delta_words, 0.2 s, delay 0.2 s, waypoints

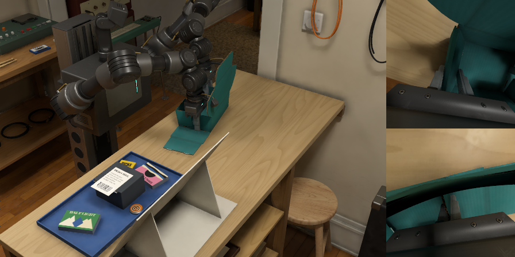R 6 1014 1503, 5 100 -2, -40 0 -92, 2. L 56 983 1698, 17 98 -13, -40 -6 -91, 30. Base. Camera 1879, -1 56 83, 100 1 0

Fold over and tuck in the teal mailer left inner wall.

R right 1 down 10 near 1 tipaway 0 close 2 L right 3 up 2 away 3 tipaway 0 close 2 B500500500
